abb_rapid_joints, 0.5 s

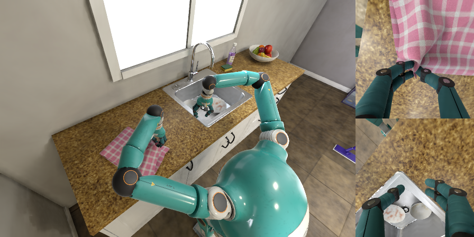R joints 146 64 -91 103 120 -90 18, 471 -111 1007, 0 1 -100, 64 77 1, 42, tips 0 -30 145, 12 29 146, -12 29 146. L joints 142 77 -94 106 -65 90 80, 485 207 975, -1 0 -100, 92 39 -1, 0, tips 0 8 144, 12 -8 146, -12 -8 145. Torso joints 355. Camera 60 463 1722, 49 -45 -74, -64 -77 5
T_ROB_R: MoveAbsJ [146.3,64.0,-91.0,102.5,119.7,-90.3,17.6], vmax, fine, tool0;
T_ROB_R: g_MoveTo 41.8;
T_ROB_R: Set_thumb [0.0,-29.8,145.3];
T_ROB_R: Set_index [11.5,29.0,146.3];
T_ROB_R: Set_middle [-11.5,29.4,146.4];
T_ROB_L: MoveAbsJ [142.2,77.2,-94.5,105.9,-64.7,89.8,79.5], vmax, fine, tool0;
T_ROB_L: g_MoveTo 0.0;
T_ROB_L: Set_thumb [0.0,7.9,144.0];
T_ROB_L: Set_index [11.5,-8.5,145.7];
T_ROB_L: Set_middle [-11.5,-7.8,145.4];
Set_torso [355.0];

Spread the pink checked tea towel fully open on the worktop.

T_ROB_R: MoveAbsJ [147.6,59.1,-92.2,100.2,120.7,-88.6,24.4], vmax, fine, tool0;
T_ROB_R: g_MoveTo 13.1;
T_ROB_R: Set_thumb [0.0,-18.8,142.4];
T_ROB_R: Set_index [11.5,19.8,144.9];
T_ROB_R: Set_middle [-11.5,20.2,145.0];
T_ROB_L: MoveAbsJ [142.5,83.0,-91.0,98.6,-64.9,99.1,51.3], vmax, fine, tool0;
T_ROB_L: Set_thumb [0.0,-17.0,128.3];
T_ROB_L: Set_index [11.5,12.1,134.9];
T_ROB_L: Set_middle [-11.5,11.6,135.4];
Set_torso [355.9];
